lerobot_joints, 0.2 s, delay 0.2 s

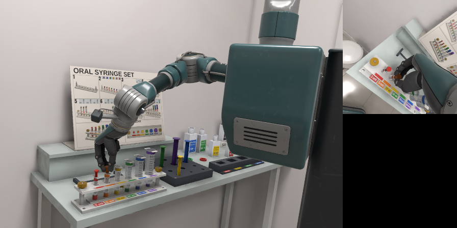R joints 96 20 -112 112 -121 80 -74, 479 21 109, -14 -5 -99, 98 -16 -13, 4, tips 15 37 124, 24 56 125, 6 55 125, -10 43 56, -22 42 50. Torso joints 754. Base. Camera -87 645 411, 50 -85 -15, -85 -52 10
{"j1.pos": 96.3, "j2.pos": 20.2, "j3.pos": -112.3, "j4.pos": 111.9, "j5.pos": -120.8, "j6.pos": 79.8, "j7.pos": -73.9, "grip.pos": 4, "thumb_x.pos": 14.7, "thumb_y.pos": 37.0, "thumb_z.pos": 123.9, "index_x.pos": 24.4, "index_y.pos": 56.2, "index_z.pos": 125.3, "middle_x.pos": 6.4, "middle_y.pos": 55.3, "middle_z.pos": 124.9, "ring_x.pos": -10.2, "ring_y.pos": 42.7, "ring_z.pos": 55.6, "little_x.pos": -21.8, "little_y.pos": 41.8, "little_z.pos": 50.4, "t1.pos": 754.1, "forward.pos": 0.0, "left.pos": 0.0, "turn_left.pos": 0.0}

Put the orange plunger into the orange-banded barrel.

{"j1.pos": 96.2, "j2.pos": 20.2, "j3.pos": -112.3, "j4.pos": 111.8, "j5.pos": -120.8, "j6.pos": 79.7, "j7.pos": -73.9, "grip.pos": 11, "thumb_x.pos": 14.4, "thumb_y.pos": 33.8, "thumb_z.pos": 124.4, "index_x.pos": 24.6, "index_y.pos": 60.4, "index_z.pos": 125.5, "middle_x.pos": 6.4, "middle_y.pos": 58.4, "middle_z.pos": 125.0, "ring_x.pos": -10.5, "ring_y.pos": 42.2, "ring_z.pos": 56.2, "little_x.pos": -21.2, "little_y.pos": 41.4, "little_z.pos": 50.7, "t1.pos": 754.1, "forward.pos": 0.1, "left.pos": 0.0, "turn_left.pos": 0.0}
